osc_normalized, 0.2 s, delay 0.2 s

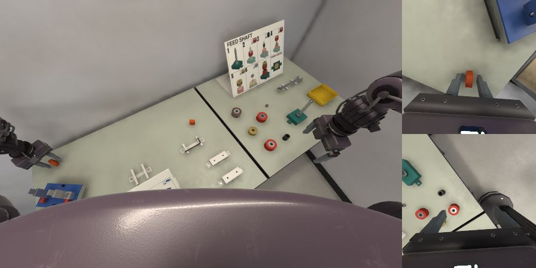R 360 -421 193, 0 0 -100, -100 0 0, 110. L 363 689 27, 0 0 -100, -82 57 0, 36. Base. Camera 121 0 724, 48 -1 -88, -1 -100 0

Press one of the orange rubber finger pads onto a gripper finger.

[0.000, 0.000, 0.000, 0.000, 0.000, 0.000, -1.00, -0.001, -0.002, -0.002, 0.000, 0.000, 0.000, 0.99, 0.000, 0.000, 0.000]
